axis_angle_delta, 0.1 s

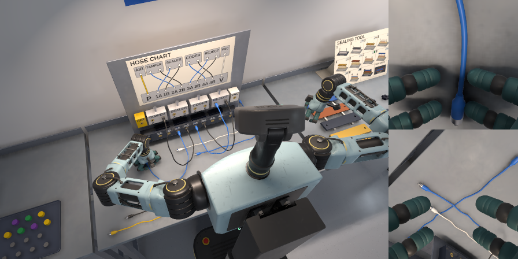R 332 -458 222, 10 12 -99, -77 64 0, 40, tips 19 -28 112, 19 28 113, -19 28 112, -19 -28 113. L 465 323 -5, -2 0 -100, -28 96 1, 23, tips 19 20 109, 19 -19 108, -19 -19 108, -19 19 108. Base. Camera -203 256 1115, 58 -17 -80, -32 -95 -4

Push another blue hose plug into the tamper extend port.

right position: 0.0 0.0 0.0; gripper: 4.1; thumb: 0.0 0.0 0.0; index: 0.0 0.0 0.0; middle: 0.0 0.0 0.0; ring: 0.0 0.0 -0.1
left position: 0.0 0.2 -0.6; rotation: -0.21 0.37 -0.91 0.7; gripper: 2.6; thumb: 0.0 0.1 0.1; index: 0.0 -0.2 0.1; middle: 0.0 -0.2 0.1; ring: 0.0 0.4 0.3
base: 0.0 0.0 0.0
